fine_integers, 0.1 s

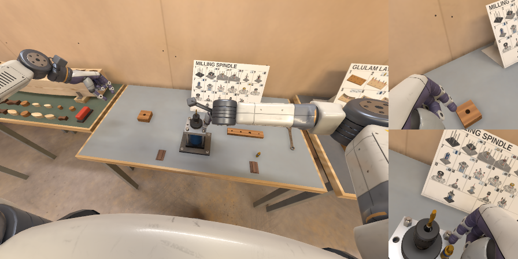R 530 10 178, 4 26 -96, 99 -15 1, 13, tips 15 27 124, 16 66 126, 6 44 67, -10 41 60, -22 40 55. L 570 456 258, -7 -42 -91, -98 17 0, 21, tips 16 -21 124, 15 -72 126, 7 -43 74, -10 -40 66, -21 -40 59. Camera 124 10 650, 61 8 -79, 13 -99 0
53033,985,17762,-22419,-19273,-3056,1259,1549,2743,12436,1560,6631,12568,635,4371,6711,-1019,4117,6042,-2190,4019,5467,57022,45594,25756,17871,-21295,3970,2114,1560,-2143,12426,1533,-7177,12576,667,-4338,7400,-993,-4013,6565,-2114,-3960,5917

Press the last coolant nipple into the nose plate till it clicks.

53032,985,18662,-22420,-19273,-3054,1210,1534,2768,12434,1516,6532,12572,634,4400,6882,-1021,4172,6282,-2190,4019,5767,57022,45566,25734,17869,-21296,3970,2117,1547,-2152,12427,1525,-7156,12575,663,-4333,7328,-998,-4004,6563,-2087,-3964,5924
